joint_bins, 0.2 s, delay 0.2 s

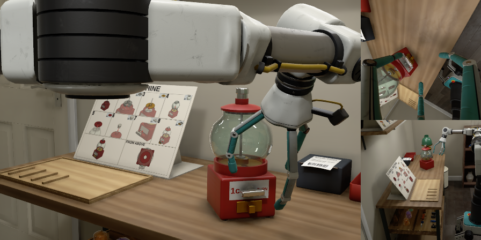R joints 65 94 -61 83 -63 75 -5, 503 -523 132, 29 36 -89, -95 19 -24, 115, tips 0 -64 200, 55 32 200, -55 32 200. Torso joints 279. Base. Camera -169 -898 359, 74 65 -15, 66 -75 0

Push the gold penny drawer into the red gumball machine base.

128 128 128 128 128 128 128 171 128 128 128 128 128 128 128 128 128 128 128 128 128
